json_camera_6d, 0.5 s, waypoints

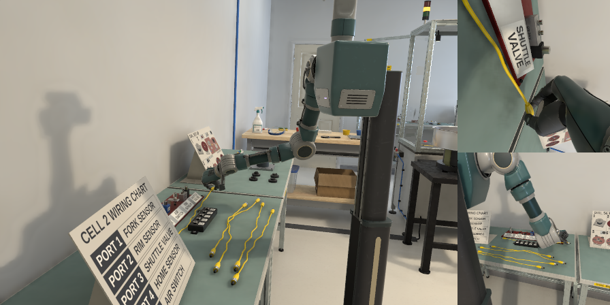R -77 168 1759, 13 57 81, -98 -6 20, 3, tips 16 34 124, 16 58 125, 7 45 63, -10 43 56, -22 42 51. Base. Camera 535, 3 -98 -18
{"arm": {"position": [-0.077, 0.168, 1.759], "rotation": [-0.168, 0.818, -0.550, -0.977, -0.063, 0.205], "gripper": 0.003, "thumb": [0.016, 0.034, 0.124], "index": [0.016, 0.058, 0.125], "middle": [0.007, 0.045, 0.063], "ring": [-0.010, 0.043, 0.056], "little": [-0.022, 0.042, 0.051]}, "base": [0.000, 0.000, 0.000]}

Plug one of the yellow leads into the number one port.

{"arm": {"position": [-0.077, 0.155, 1.750], "rotation": [-0.164, 0.793, -0.587, -0.979, -0.060, 0.193], "gripper": 0.000, "thumb": [0.018, 0.050, 0.118], "index": [0.019, 0.042, 0.119], "middle": [0.006, 0.045, 0.063], "ring": [-0.010, 0.043, 0.055], "little": [-0.022, 0.042, 0.051]}, "base": [0.000, 0.000, 0.000]}
